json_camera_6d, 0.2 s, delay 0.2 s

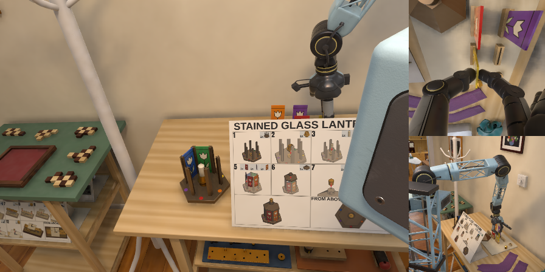R 416 -69 933, 28 72 63, 18 -68 71, 0, tips 0 -13 176, 30 124 157, 0 10 178, -30 124 158. Camera 680, -13 -79 -60
{"arm": {"position": [0.416, -0.069, 0.933], "rotation": [-0.944, 0.087, 0.318, 0.176, -0.684, 0.708], "gripper": 0.000, "thumb": [0.000, -0.013, 0.176], "index": [0.030, 0.124, 0.157], "middle": [0.000, 0.010, 0.178], "ring": [-0.030, 0.124, 0.158]}}

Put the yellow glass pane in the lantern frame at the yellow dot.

{"arm": {"position": [0.412, -0.093, 0.915], "rotation": [-0.944, 0.087, 0.318, 0.175, -0.684, 0.708], "gripper": 0.000, "thumb": [0.000, -0.002, 0.171], "index": [0.030, 0.112, 0.167], "middle": [0.000, -0.007, 0.170], "ring": [-0.030, 0.111, 0.168]}}
